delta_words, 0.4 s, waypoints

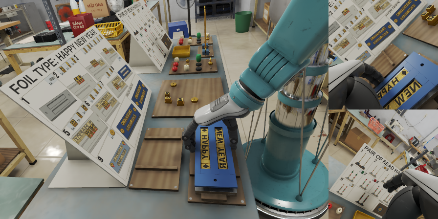R 78 60 954, 0 100 0, -92 0 38, 96, tips 15 -12 123, 21 106 124, 4 106 125. L 68 348 346, 0 100 -2, 99 -1 -14, 75, tips 15 -1 125, 21 -91 125, 4 -92 125. Base. Camera 379, -7 56 82, 99 13 0

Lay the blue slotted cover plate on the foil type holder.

R right 0 L right 1 down 3 close 15t500487500i500508500m500504500 B500500500
